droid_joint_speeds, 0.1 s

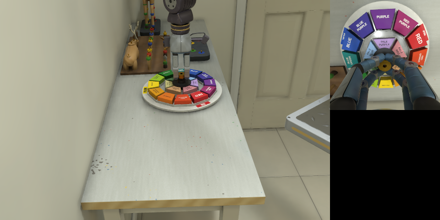R joints -10 54 94 0 32 -135, 808 106 68, 0 0 -100, -82 58 0, 0, tips 19 -7 146, 18 7 146, -18 7 146, -18 -7 146. Torso joints 520. Base. Camera 14 685 550, 71 -45 -54, -56 -83 -5

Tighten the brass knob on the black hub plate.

[0.00, 0.01, -0.01, 0.00, -0.01, 1.94, 1.00, -0.004, 0.016, -0.007, 0.000, -0.015, -0.007, 0.000, -0.020, -0.018, 0.000, 0.015, -0.010, 0.000, 0.000, 0.000, 0.00]
